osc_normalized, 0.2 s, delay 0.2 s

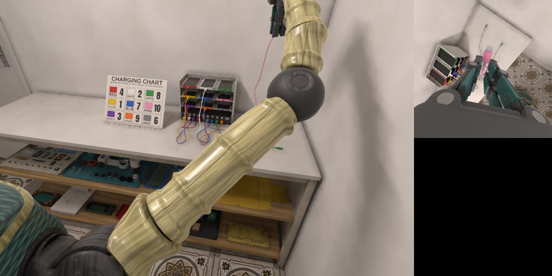R 701 -735 1301, 29 -14 -95, -96 -4 -29, 15. Base. Camera -166 -395 1392, 84 -9 -54, -9 -100 3

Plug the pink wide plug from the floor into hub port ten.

[0.000, 0.000, 0.000, 0.000, 0.000, 0.000, 0.90, 0.000, 0.000, 0.000]
